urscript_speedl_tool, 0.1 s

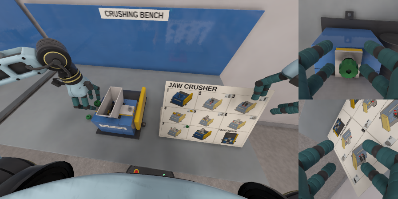R 355 236 174, 1 100 0, -42 0 91, 36, tips 19 -26 131, 19 26 131, -19 26 131, -19 -26 131. L -256 362 261, 1 100 0, 8 -1 100, 40, tips 19 28 131, 19 -28 131, -19 -28 131, -19 24 129. Camera 550, 0 80 61, 100 0 0

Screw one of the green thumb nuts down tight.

speedl(in_tool([0.000, 0.000, 0.000, 0.00, 0.00, 0.00]), a=5) # right
rq_move(171) # right
set_thumb([0.000, 0.000, 0.000]) # right
set_index([0.000, 0.000, 0.000]) # right
set_middle([0.000, 0.000, 0.000]) # right
set_ring([0.000, 0.000, 0.000]) # right
speedl(in_tool([-0.011, -0.032, 0.000, -0.01, 0.01, -1.46]), a=5) # left
rq_move(163) # left
set_thumb([0.000, 0.000, 0.000]) # left
set_index([0.000, 0.000, 0.000]) # left
set_middle([0.000, 0.000, 0.000]) # left
set_ring([0.000, 0.000, 0.000]) # left
